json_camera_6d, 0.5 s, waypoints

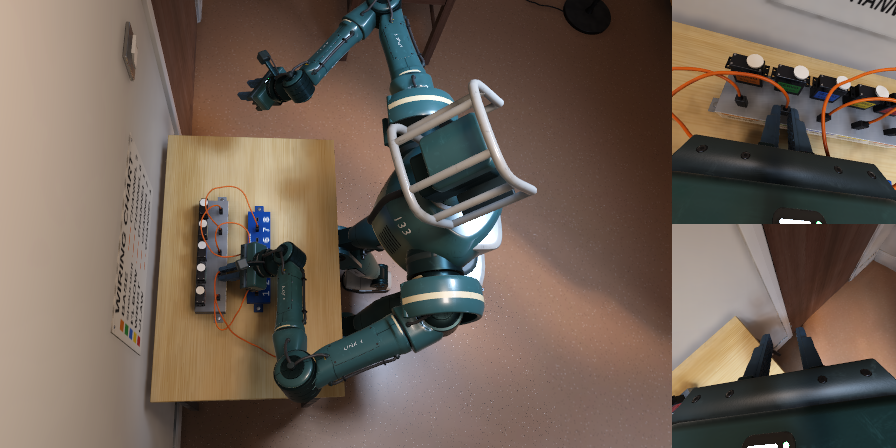R -232 -351 1544, -69 -13 71, 51 -78 36, 34. L -281 126 1483, -83 22 51, -4 -94 35, 12. Base. Camera 1505, 13 -35 -93
{"right": {"position": [-0.232, -0.351, 1.544], "rotation": [-0.512, -0.612, -0.603, 0.512, -0.781, 0.358], "gripper": 0.034}, "left": {"position": [-0.281, 0.126, 1.483], "rotation": [-0.554, -0.272, -0.787, -0.036, -0.936, 0.350], "gripper": 0.012}, "base": [0.000, 0.000, 0.000]}

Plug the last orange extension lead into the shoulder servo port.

{"right": {"position": [-0.233, -0.351, 1.544], "rotation": [-0.513, -0.612, -0.602, 0.512, -0.781, 0.357], "gripper": 0.034}, "left": {"position": [-0.282, 0.125, 1.482], "rotation": [-0.569, -0.269, -0.777, -0.037, -0.936, 0.351], "gripper": 0.000}, "base": [0.000, 0.000, 0.000]}
